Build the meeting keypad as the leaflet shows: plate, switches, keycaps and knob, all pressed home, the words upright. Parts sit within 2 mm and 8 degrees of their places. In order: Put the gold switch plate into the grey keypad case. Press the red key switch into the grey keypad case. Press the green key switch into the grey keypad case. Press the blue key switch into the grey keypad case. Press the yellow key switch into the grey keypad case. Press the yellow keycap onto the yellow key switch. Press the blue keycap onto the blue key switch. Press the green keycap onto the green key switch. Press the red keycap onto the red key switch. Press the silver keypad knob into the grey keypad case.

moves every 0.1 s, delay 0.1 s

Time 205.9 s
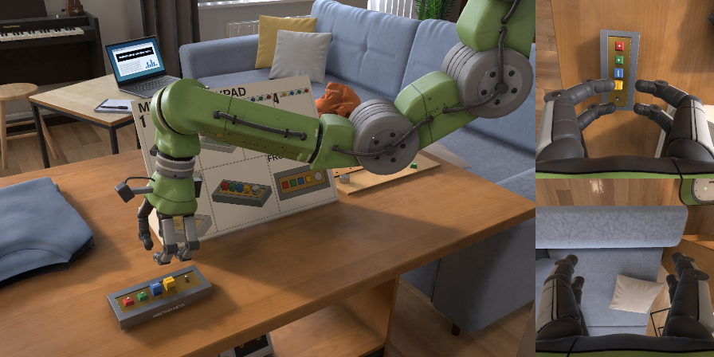C527 R734592618500600499415500447126t518426647i518574647m482574647r482426647e699540550 L461622422482598490444498583024t518520631i518480631m482480631r482520631e549573429

L534498534502499497500
L535499535502499496500
L535500537502499496500
L536501537502499497500
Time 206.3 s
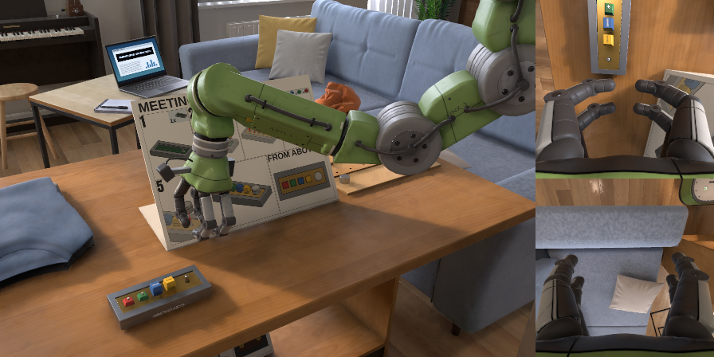C527 R734592618500600499415500447126t518426647i518574647m482574647r482426647e699540550 L475621437486599492442498582024t518520631i518480631m482480631r482520631e559575432

L536502536502499497500
L537500534502499497500
L538498532502499497500
L539497531502499497500
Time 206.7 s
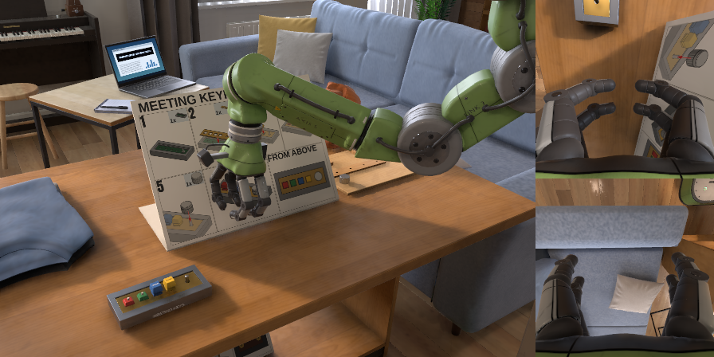C527 R734592618500600499415500447126t518426647i518574647m482574647r482426647e699540550 L490620453489599494441498581024t518520631i518480631m482480631r482520631e569576432

L539498530
L540500530501500497500
L541502531
L542502531501499498500
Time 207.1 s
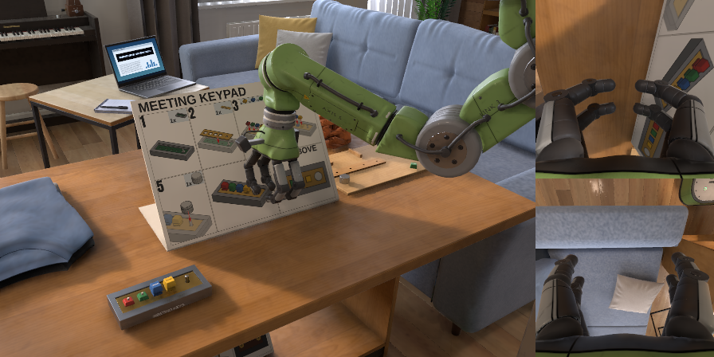C527 R734592618500600499415500447126t518426647i518574647m482574647r482426647e699540550 L507620466491599495441499581024t518520631i518480631m482480631r482520631e576576430

L542501531502499498500
L542500530502501498500
L541501529501504498500
L543502528500507499500
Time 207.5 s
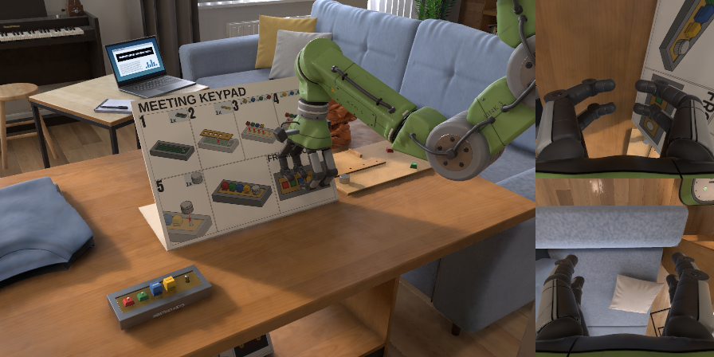C527 R734592618500600499415500447126t518426647i518574647m482574647r482426647e699540550 L524620480492600496441499581024t518520631i518480631m482480631r482520631e579576427

L544502526500508500500
L543501526501509501500
L542500526501510501500
L540500528501511501500
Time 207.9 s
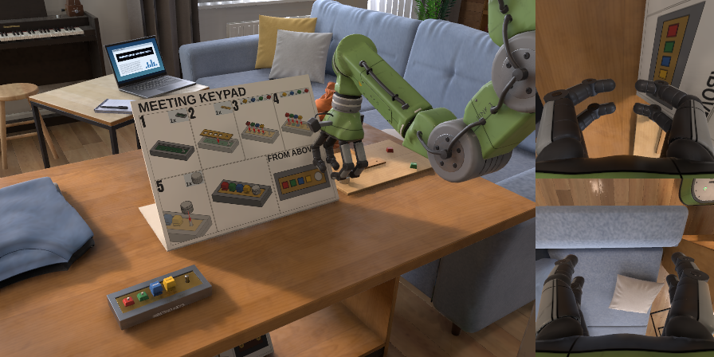C527 R734592618500600499415500447126t518426647i518574647m482574647r482426647e699541550 L542620492490599497451498587024t518520631i518480631m482480631r482520631e579577426

L539501530500512501500
L538501533500513501500
L538501536500515501500
L536500536500517501500
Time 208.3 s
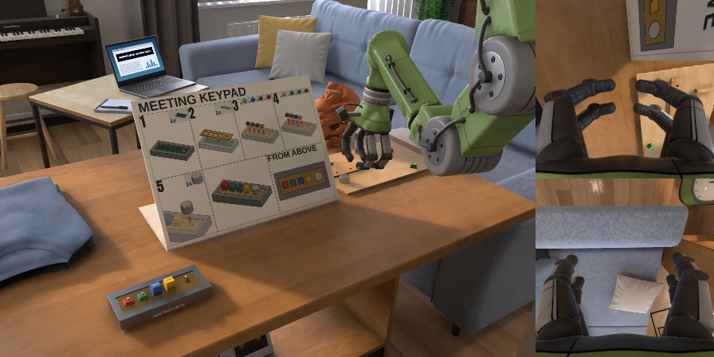C527 R734592618500600499415500447126t518426647i518574647m482574647r482426647e698541550 L558621505487599498468498595024t518520631i518480631m482480631r482520631e577577434

L535499535500517502500
L535501535501517502500
L536503536501517502500
L535505537500517502500
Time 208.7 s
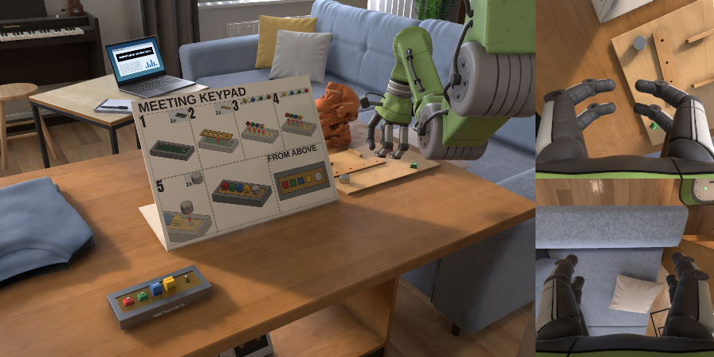C527 R734592618500600499415500447126t518426647i518574647m482574647r482426647e699541550 L572621521483598501492498600024t518520631i518480631m482480631r482520631e579576447

L534508537500518502500
L535515535501518502500
L535522532501518502500
L529524524501515502500
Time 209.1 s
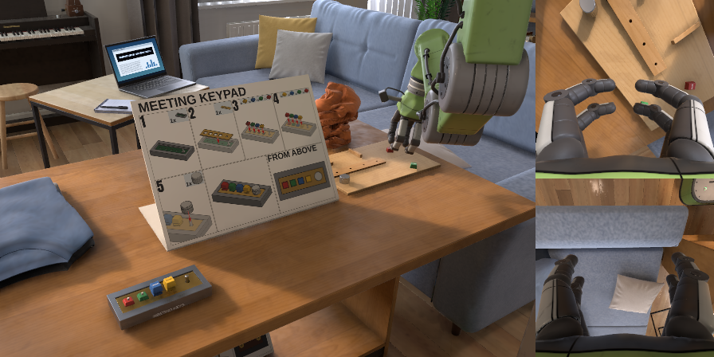C527 R734592618500600499415500447126t518426647i518574647m482574647r482426647e698541550 L587626537479598504517499599024t518520631i518480631m482480631r482520631e585575460

L520523517501512501500
L509520511501507500500
L502515508
hold
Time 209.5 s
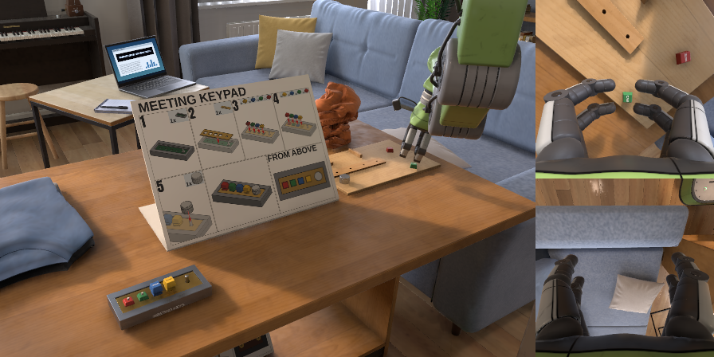C527 R734592618500600499415500447126t518426647i518574647m482574647r482426647e698541550 L594636544478597506530501595024t518520631i518480631m482480631r482520631e588576466

L499502500
L500500499
hold
hold
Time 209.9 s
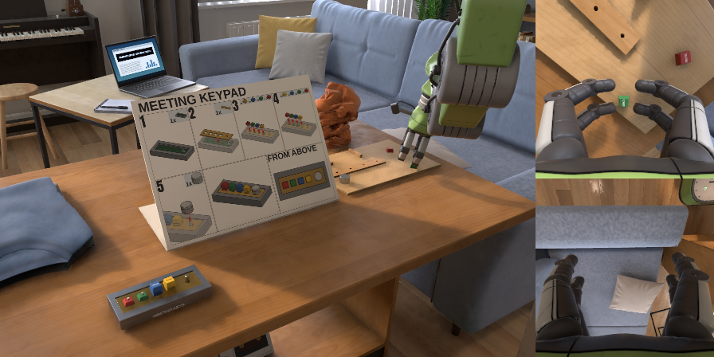C527 R734592618500600499415499447126t518426647i518574647m482574647r482426647e699541550 L594637545478597507530500595024t518520631i518480631m482480631r482520631e588576465

hold
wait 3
L500498498
hold
hold
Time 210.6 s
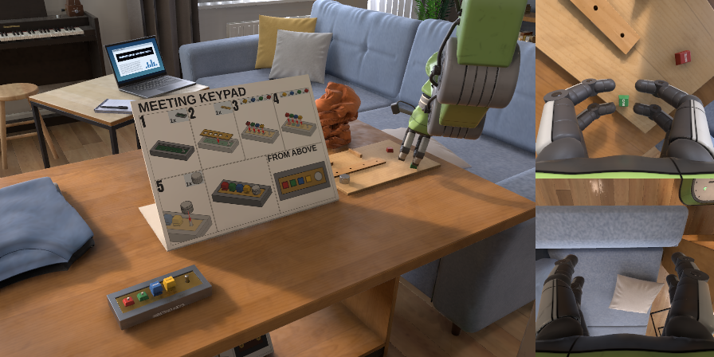C527 R734592618500600499415499447126t518426647i518574647m482574647r482426647e699541550 L594637545479597507531500595024t518520631i518480631m482480631r482520631e588576465

hold
L499500499
L498501499
L498502498
L498502498
L498503499
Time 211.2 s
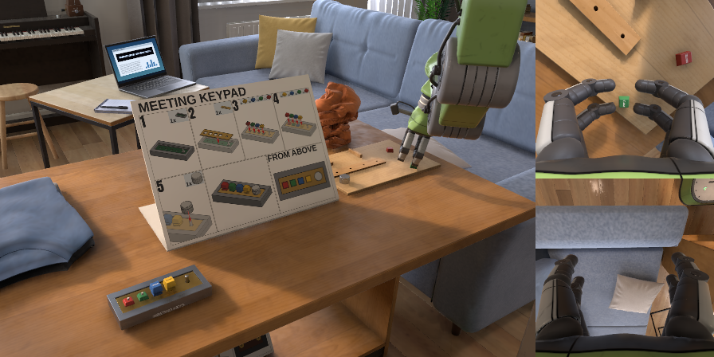C527 R734592618500600499415499447126t518426647i518574647m482574647r482426647e698541550 L593637544479597507530500595024t518520631i518480631m482480631r482520631e587576465

L499504499
L500504499
L500503499
L500502499
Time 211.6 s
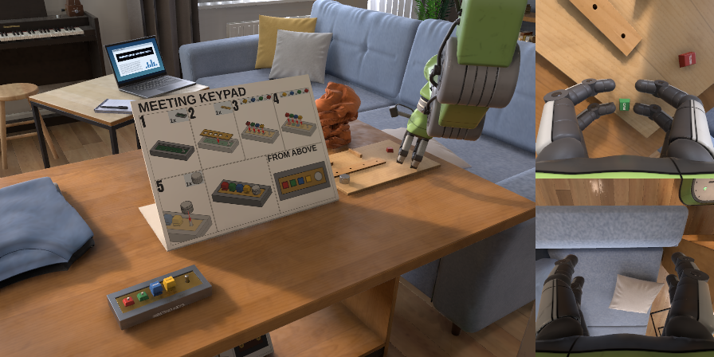C527 R734592618500600499415499447126t518426647i518574647m482574647r482426647e699541550 L593639545478597507531500595024t518520631i518480631m482480631r482520631e587576465

L499502498
hold
hold
hold
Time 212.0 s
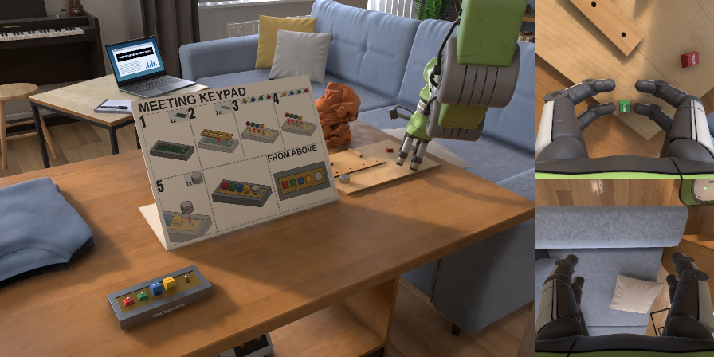C527 R734592618500600499415499447126t518426647i518574647m482574647r482426647e699541550 L593640544479597507531500595024t518520631i518480631m482480631r482520631e587577465

L500499499t500494500i500505500m500505500r500495500
hold
Li500505500m500505500r500495500
Lt500497500i500505500m500505500r500495500
Lt500498500i500505500m500505500r500495500
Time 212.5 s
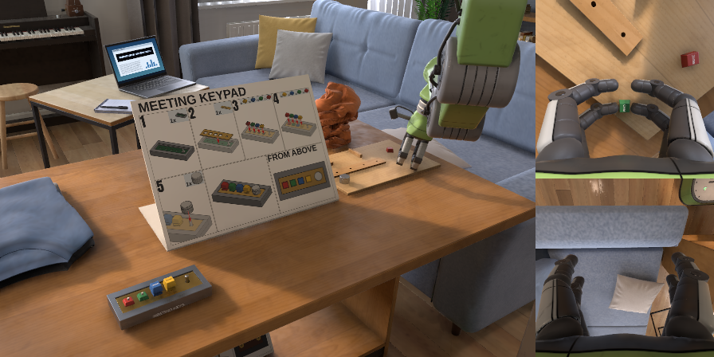C527 R734592618500600499415499447126t518426647i518574647m482574647r482426647e698541550 L593640545479597507531500595013t518514631i518485631m482485631r482515631e587577465

Lt500497500i500505500m500505500r500495500
Lt500497500i500505500m500500499r500500499
Lt500496499i500505499m500500499r500500499
Lt500496500i500505500
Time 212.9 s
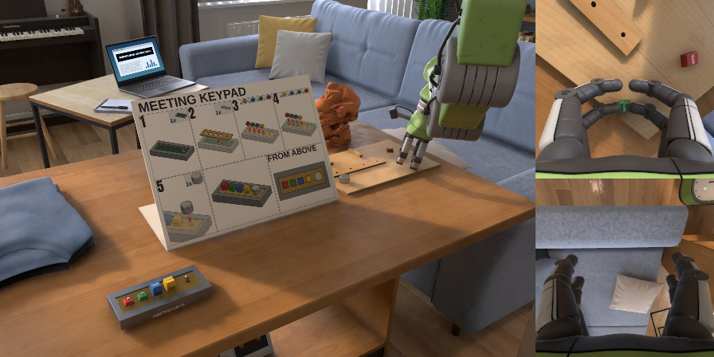C527 R734592618500600499415499447126t518426647i518574647m482574647r482426647e699541550 L593640545479597507531500595004t518511631i518491631m482486631r482514631e587577465

Lt500496500i500504500
Lt500496500i500503500
Lt500498500i500501500
Lt500499498i500504497m500504498r500496498
Lt500498497i500507496m500507497r500493497
hold
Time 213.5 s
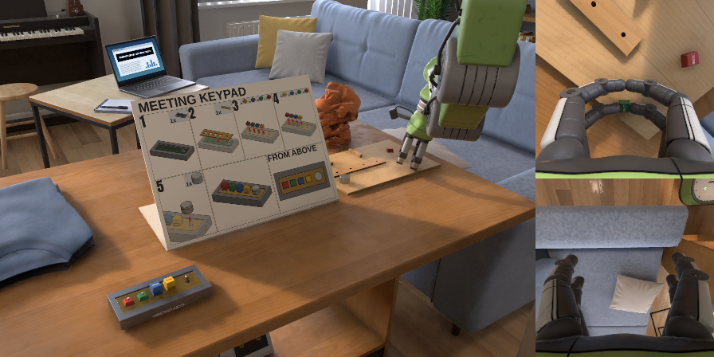C527 R734592618500600499415499447126t518426647i518574647m482574647r482426647e698541550 L593640545479597507531500595000t518507630i518495630m482486630r482514630e587577465

Lt500497498m500507497r500493497
L500498498i500506497
L500489498
L500479496
L497475492501495499500
